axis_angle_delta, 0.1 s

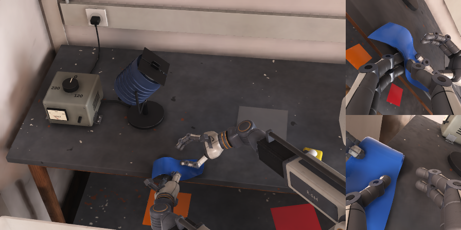R 698 -47 22, 53 73 -43, 84 -42 33, 40, tips 0 -29 146, 12 28 146, -12 28 146. L 644 39 18, 69 -59 -42, -18 -71 68, 0, tips 0 11 147, 12 -7 149, -12 -6 148. Camera -282 581 1453, 59 -36 -73, -57 -82 -6

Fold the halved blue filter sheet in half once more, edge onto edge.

right position: 0.1 0.1 -0.3; rotation: -0.90 -0.43 -0.09 0.4; gripper: 4.3; thumb: 0.0 -0.3 0.0; index: 0.0 0.0 0.0; middle: 0.0 0.0 0.0
left position: 0.1 0.1 -0.3; rotation: -0.69 0.58 0.44 12.4; thumb: 0.0 -0.8 -0.3; index: 0.0 0.7 -0.3; middle: 0.0 0.6 -0.2
